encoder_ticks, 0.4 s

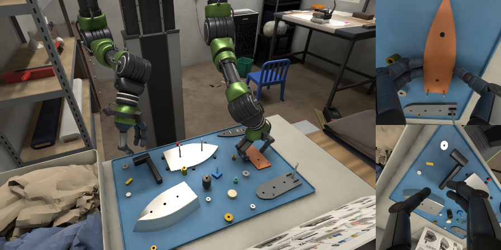R joints -13 -14 110 -33 -73 -122, 419 -203 957, 0 0 -100, -75 67 0, 29, tips 0 -23 145, 12 23 147, -12 23 147. L joints -12 8 62 -40 -81 -69, 470 212 811, 0 0 -100, 2 100 0, 52, tips 0 35 132, 12 -33 133, -12 -34 133. Torso joints 816. Base. Camera 975 -220 1419, -76 26 -59, 36 93 -4
1900,1890,3294,1668,1222,664,29,0,-23,145,12,23,147,-12,23,147,1917,2136,2749,1597,1132,1266,52,0,35,132,12,-33,133,-12,-34,133,816,0,0,2048

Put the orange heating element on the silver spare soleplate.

1900,1891,3294,1668,1222,664,30,0,-24,145,12,23,146,-12,23,146,1917,2137,2746,1597,1133,1268,31,0,29,129,12,-30,131,-12,-29,130,816,0,0,2048
